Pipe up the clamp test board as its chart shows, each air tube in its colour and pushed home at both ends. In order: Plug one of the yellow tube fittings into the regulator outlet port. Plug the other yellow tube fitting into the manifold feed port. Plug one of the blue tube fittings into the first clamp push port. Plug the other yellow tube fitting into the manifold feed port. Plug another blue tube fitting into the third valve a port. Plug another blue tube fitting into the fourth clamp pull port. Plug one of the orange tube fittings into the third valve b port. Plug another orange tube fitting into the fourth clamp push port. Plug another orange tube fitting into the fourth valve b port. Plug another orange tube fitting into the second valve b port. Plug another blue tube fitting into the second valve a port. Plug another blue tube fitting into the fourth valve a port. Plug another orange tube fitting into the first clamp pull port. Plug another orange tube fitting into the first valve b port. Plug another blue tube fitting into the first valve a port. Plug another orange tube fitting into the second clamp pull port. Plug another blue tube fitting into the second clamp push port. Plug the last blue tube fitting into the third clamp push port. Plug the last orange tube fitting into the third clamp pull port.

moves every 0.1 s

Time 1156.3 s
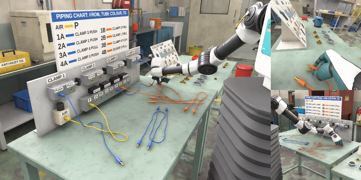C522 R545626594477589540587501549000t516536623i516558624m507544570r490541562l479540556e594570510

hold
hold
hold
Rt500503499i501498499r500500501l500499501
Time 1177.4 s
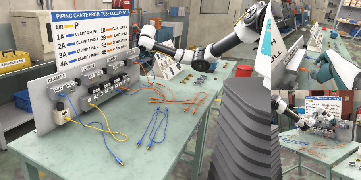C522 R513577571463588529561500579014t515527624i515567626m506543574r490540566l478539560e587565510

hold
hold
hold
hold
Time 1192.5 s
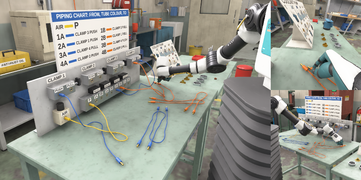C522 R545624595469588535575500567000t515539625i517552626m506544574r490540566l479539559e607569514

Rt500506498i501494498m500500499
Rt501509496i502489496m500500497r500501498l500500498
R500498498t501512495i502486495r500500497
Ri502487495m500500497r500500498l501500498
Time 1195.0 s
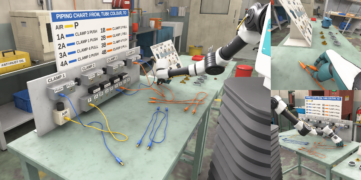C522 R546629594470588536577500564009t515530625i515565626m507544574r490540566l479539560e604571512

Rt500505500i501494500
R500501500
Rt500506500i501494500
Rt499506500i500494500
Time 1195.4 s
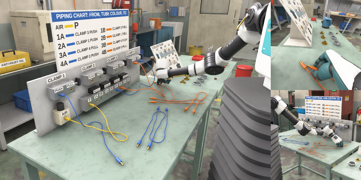C522 R545629594470588536577501564003t516533625i516559626m507544574r490540566l479539560e603571512

Rt499506500i500494500
R501501499t499504498i500496498
Rt500508497i502492497m500500498r500501498l500500498
Rt500513495i502489495m500500497r500500497
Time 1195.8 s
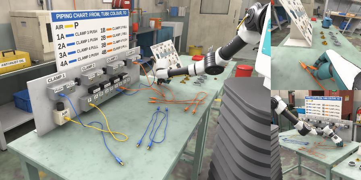C522 R545629594470588536577500564001t516534625i516557626m507544574r490540566l479539559e603571512

Rm500500497l501500497
Ri502488496m500500497r500500497
Rm500500497r500500497l501501497
Rm500500497r500500497
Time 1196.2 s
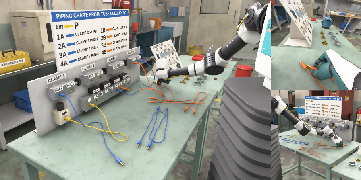C522 R545629594470588536577500564000t516535624i517556626m507544570r490540562l479539556e603571512

Rm500500497r500500497l500500498
Rm500500497r500501497l500500498
hold
Rm500500497r500501498l500501498
R501500499
R501498499
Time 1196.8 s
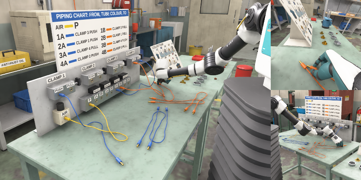C522 R545629594470588536577500564000t516535625i517556626m507544564r490541558l479541552e603571512

R501497499m500501498r500501498l500501499
R501496499
R501495499t500509497i500492497l500501499
R500494499t501506498i500495498m500500501r499501500
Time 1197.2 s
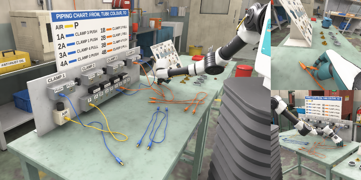C522 R546628595470588536577500564000t515535624i517556626m507545563r490542556l478542551e604571512

R500493498m500499503r499500502l500499501
R500492498l501499502
R499492500m500500502r500500502
R498493502
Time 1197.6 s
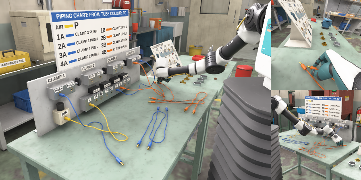C522 R545626594470588536577500564001t515535624i516557626m507544565r490542558l479541553e604570513

R496493505
R493493506
R491493508
R490496508t502506499m500500501r500500501l500500501
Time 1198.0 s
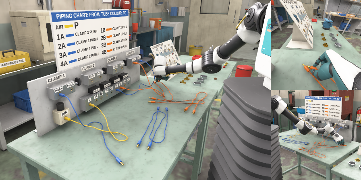C522 R543624597470588536577500564001t515535624i516557626m507545566r490542558l479541553e599569512

R491498508
R492499506
R494498504
R495498503
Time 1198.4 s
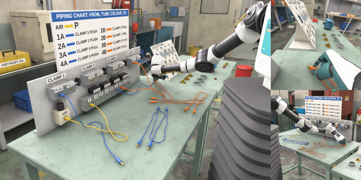C522 R539624601470589536577500564001t516535625i516557626m507545567r490542559l479541554e590566511

hold
R500498500
hold
R501498498
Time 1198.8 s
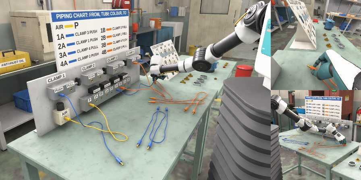C522 R538625602470588536577500564001t516535625i516557626m507545567r490542559l479541554e587565510

hold
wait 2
R502497498
hold
hold
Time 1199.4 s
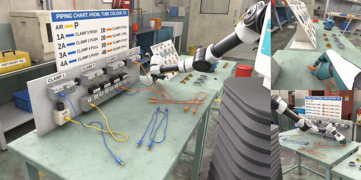C522 R538625602470588536577500564001t516535625i516557626m507545567r490542559l479541554e588566510

R502497498
hold
hold
R501498498
R501499498
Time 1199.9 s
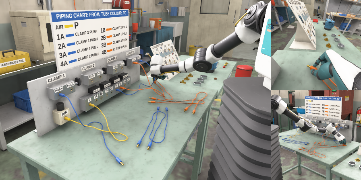C522 R538625601470588536577500564001t516535625i516557626m507545567r490542559l479541554e588566510

R501500498
R501500498
hold
R501499498
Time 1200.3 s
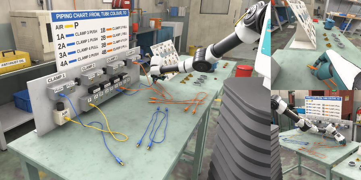C522 R538625601470588536577500564001t516535625i516557626m507545567r490542559l479541554e588566510

hold
hold
hold
Rt500503499i500497499
Rt500499500i500501500
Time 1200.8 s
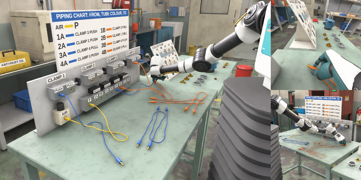C522 R538626601470588536577500564001t516535625i516557626m507545567r490542559l479541554e587566510

Rt500497500i500502500
Rt500497500i500503500
hold
Rt500499500m500500501r500500501
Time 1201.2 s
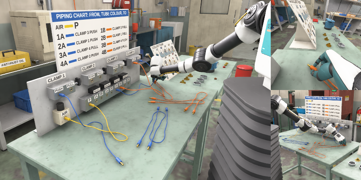C522 R538626601470588536577500564006t516531625i516559626m507545567r490542559l479541554e587566510

Rt500501500m500499503r500499503l500499502
Rt499502500m500499505r500498503l500498503
Rm500499505r500498503l500498503
R501498498r500499503l501499503
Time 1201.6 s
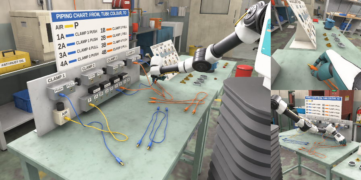C522 R538626601470588536577500564004t515533625i516560626m507543571r490540563l478539557e587566510

Rm499500502
R501499498m499500502r500500502
Rl500500501
hold
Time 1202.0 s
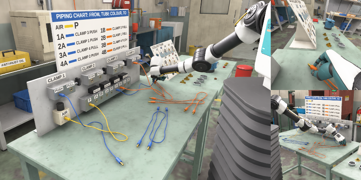C522 R538626601470588536577500564004t515533625i516560626m506543574r490540565l479539559e587566510

hold
Rt499506500i500494500
hold
Rt500503499i500498499
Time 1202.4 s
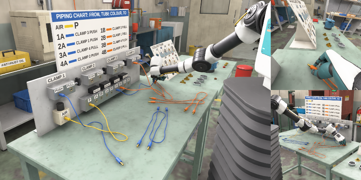C522 R538626601470588536577500564001t514535626i515559627m506543574r490540565l479539559e587566510

Rt501506497i501494497m500500499
Rt502511496i502490496m500500497r500501498l500501498
Rt502513496i502488496r500500497l501500497
Rm500500497r500500497l501500497
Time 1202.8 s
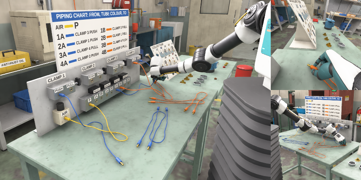C522 R538626601470588536577500564000t515536624i516558625m506543572r490540563l479539557e587566510

Rm500500497r500500497l501500497
Rm500500497r500500497
Rm500500497l500500498
Rm500500497r500501497l500500498
hold
Rm500500497r500501497l500501498
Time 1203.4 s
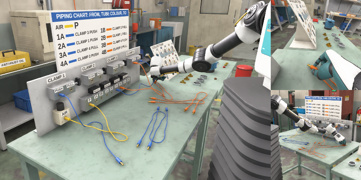C522 R538626601470588536577500564000t515536624i516558626m506544567r490541559l479539553e587566510

hold
Rm500500497r500501498
R502496499
R501494499m500501498l500501499
R501493499
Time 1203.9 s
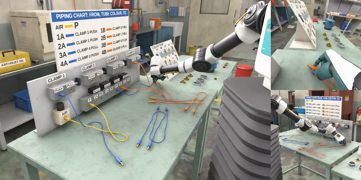C522 R538626601470588536577500564000t515536624i516558626m506544564r490542557l479540552e587566510

R501492498r499501499
R501491498
R504489496
R508487493
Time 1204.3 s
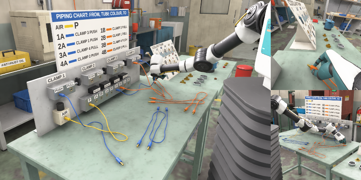C522 R538623601470588536577500564001t515536624i516558626m506545563r490542556l478541551e590566511

R514486488
R519485482
R520485478
R519486476
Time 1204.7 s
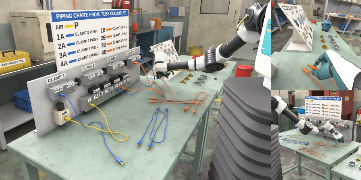C522 R545618595470588536577500564001t515536624i516558626m506545563r490543556l478541551e607567516

R516488474
R514490472
R512491470499499500500
R510491469499497500500
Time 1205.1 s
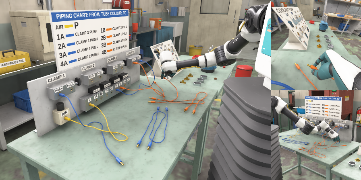C522 R551614584470588536576500565001t515536624i516558626m506545563r490543556l478541551e621561522

R506491469500496500500
R504491468500496500500t504511496l500501500
R501491468499495500500
R498492470499494500500
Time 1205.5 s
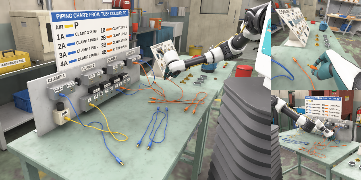C522 R553611571467588534572500569001t516536624i516558626m506545563r489543556l478542551e628555526

R495493470500494500500
R492494469500493500500
R489494470500493500500t501511497
R487495472500493500500
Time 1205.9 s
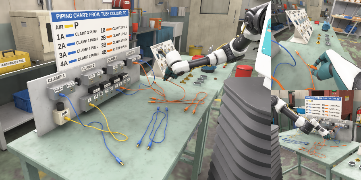C522 R550609560464588531566500575001t516536624i516558626m506545563r489543556l478542551e630560522

R484496473500493500500
R479496474500493500500
R475497476500493500500
R474498480500493500500
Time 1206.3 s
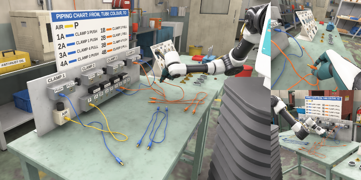C522 R542607548462588526557501582001t515536624i516558625m506545563r489543556l478542551e625574511

R473499483500494500500
R472500487500494500500
R470501491500494500500
R469502496501495500500
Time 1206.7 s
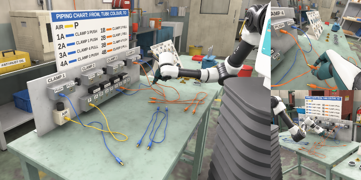C522 R530608543460589523550501587001t515536624i516558625m506545563r489543556l478542551e615582500

R469503502501496501500
R469505507500496501500
R471506511
R474507512
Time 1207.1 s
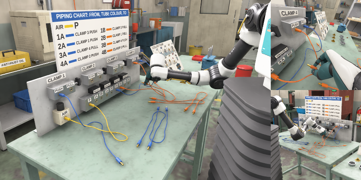C522 R517611545458589521545501589001t515536624i516558625m506545563r489543556l478542551e603583495

R476508515
R477508518
R481507520
R485506519
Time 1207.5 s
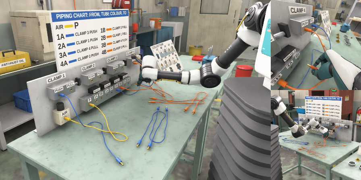C522 R507615553458589520545501589001t515536624i516558625m506545563r489543556l478542551e592580493

R489504515
R492503511
R495501507
R497499503
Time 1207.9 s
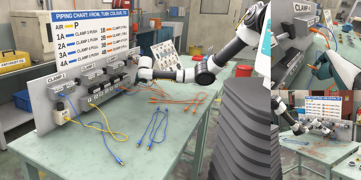C522 R504617558458589520545501589001t515536624i516558625m506545563r489543556l478542551e586578494

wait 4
R501498500
hold
hold
R500498500
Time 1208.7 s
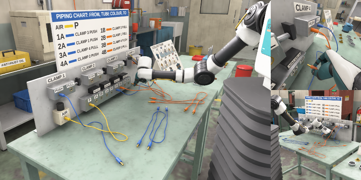C522 R503617559458588521545501589001t515536624i516558625m506545563r489543556l478542551e586577494

R497498501500498499500
R494497502500497499500
R493497503500497499500
R494498503500497499500
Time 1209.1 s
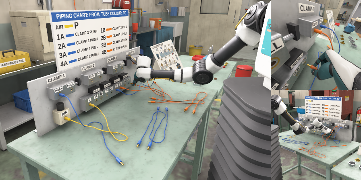C522 R501617560459589519543500590001t515536624i516558625m506545563r489543556l478542551e584576494

R495498502500498500500
R497498502
hold
R500498499
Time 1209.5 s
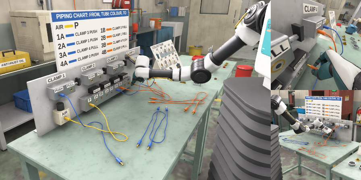C522 R499617561458589518541500591001t515536624i516558625m506545563r489543556l478542551e582575494

hold
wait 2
R500498500
R500498501
R499498501
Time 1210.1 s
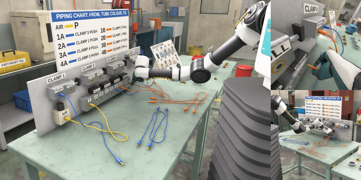C522 R498617561458589518541500591001t515536624i516558625m506545563r489543556l478542551e581575493

R499498501
hold
hold
hold
R500497499
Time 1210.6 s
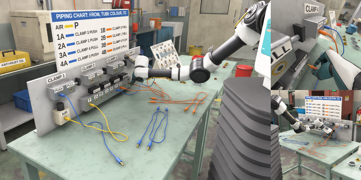C522 R498617562458589518541500591001t515536624i516558625m506545563r489543556l478542551e580574493

R499497500500501500500
hold
R499498500500502500500
R498498500
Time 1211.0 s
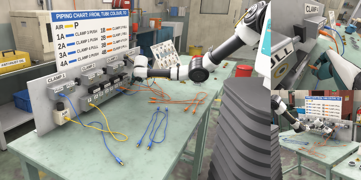C522 R497617562459589519543500590001t515536624i516558625m506545563r489543556l478542551e579574493

R498498500500502500500
hold
hold
R499497500t504512496i502487495
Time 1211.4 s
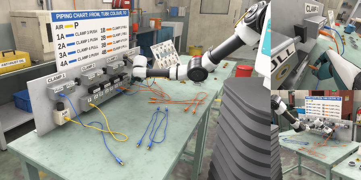C522 R497617562460589519544500590001t514536624i516558625m506545563r489543556l478542551e577573493

R498497500500501501500t504513496i502486495
R497497500
R497497501500502500500t504514495
R498497501501502500500
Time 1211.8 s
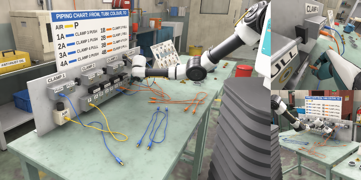C522 R496617563460589520546501589000t515536624i516558625m506545563r489543556l478542551e576572492

R498497500
hold
hold
hold
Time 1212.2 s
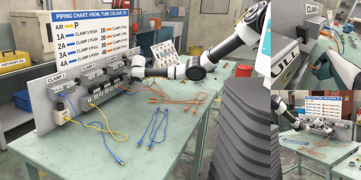C522 R496617563460589521547500588000t514536624i516558625m506545563r489543556l478542551e575571492

R501497499
R502497499
R503498499
hold
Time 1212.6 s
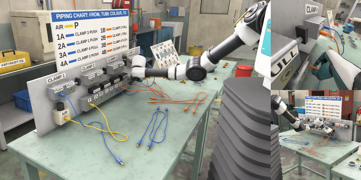C522 R496617563460589521546500589000t515536624i516558625m506545563r489543556l478542551e576572492

hold
R502497499
hold
Rt501507498i501493498
Rt499500500i500501500
Rt500498500i500502500
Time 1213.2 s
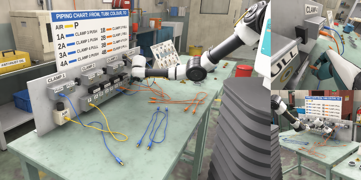C522 R496617563460589521546500589001t515536624i516558626m506545563r489543556l478542551e576572492

Rt500496500i499504500
Rt500495500i499505500m500500502r500499502l500499501
Rt500495500m500501504r501497503l501498505
Rt500497500m500500505r500498506l500499503
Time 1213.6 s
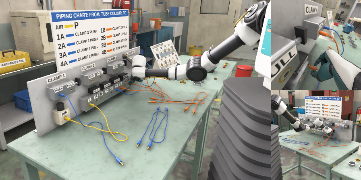C522 R497617563460589521547500589009t515530624i515564626m506545565r490541558l478541552e576572492

Rt500499500m500499508r500499504l501499506
Rr500500503
Rm500499504r500500502l501499504
R502498498500503500500m500500502r500500502
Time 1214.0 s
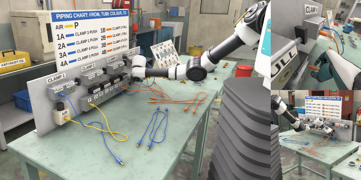C522 R497617563460589521547500589010t515529624i515565626m506544572r490540563l479540558e576572492

R505498495500506501500m500500502r500500502
R507498493500509501500r500500502
R508499492501509501500r500500502
R507498493501509501500
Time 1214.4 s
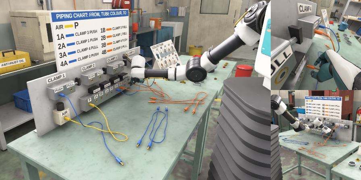C522 R499617561461589526556501583010t515529624i515565626m506544574r490540565l479539559e575573491

R507499495500507500500
R505498497500504500500
hold
hold
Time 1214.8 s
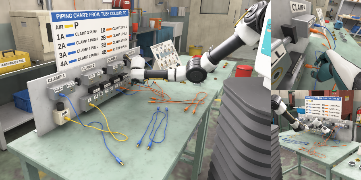C522 R500617560463588528561501579010t515529624i515565626m506544574r490540566l479539559e575573490

hold
R500498499t500505500i501493500
hold
Rt500505500i501493500
Rt500505500i501493500
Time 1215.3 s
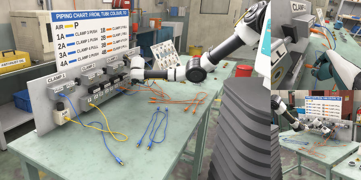C522 R500617560463588528561501579002t515534624i516558626m506544574r490540566l479539559e575573489

R501498499t500504500i501494500
Rt500505500i501492499
Rt500505500i501492498
Rt500505500
